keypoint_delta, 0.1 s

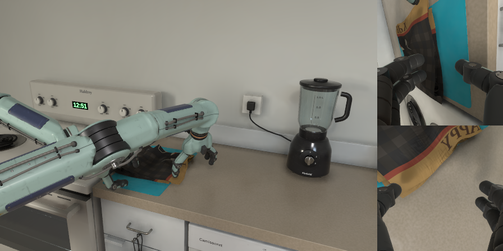R 24 510 1033, -8 89 45, 85 -17 49, 129, tips 0 -77 177, 15 75 178, -15 75 178. L -213 506 963, 43 66 62, -30 75 -59, 50, tips 0 37 177, 15 -35 178, -15 -36 178. Camera 569, 0 32 95, 100 -1 0

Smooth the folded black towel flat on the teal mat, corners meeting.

R500500501496500497504499502t500500500i500500500m500501500 L500500500499503497501497503t500501500i500500500m500500500
